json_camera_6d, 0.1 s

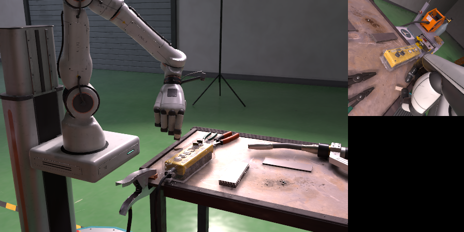R 12 80 1290, 1 96 29, -7 29 -95, 8, tips 24 45 154, 25 88 157, 9 61 105, -14 57 93, -30 56 85. Camera 486, -1 -96 -28
{"arm": {"position": [0.012, 0.080, 1.290], "rotation": [0.998, 0.012, -0.069, -0.069, 0.290, -0.955], "gripper": 0.008, "thumb": [0.024, 0.045, 0.154], "index": [0.025, 0.088, 0.157], "middle": [0.009, 0.061, 0.105], "ring": [-0.014, 0.057, 0.093], "little": [-0.030, 0.056, 0.085]}}

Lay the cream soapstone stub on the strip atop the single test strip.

{"arm": {"position": [0.016, 0.102, 1.294], "rotation": [0.998, 0.010, -0.069, -0.069, 0.290, -0.955], "gripper": 0.008, "thumb": [0.024, 0.045, 0.154], "index": [0.025, 0.088, 0.157], "middle": [0.009, 0.061, 0.106], "ring": [-0.014, 0.057, 0.093], "little": [-0.030, 0.056, 0.084]}}
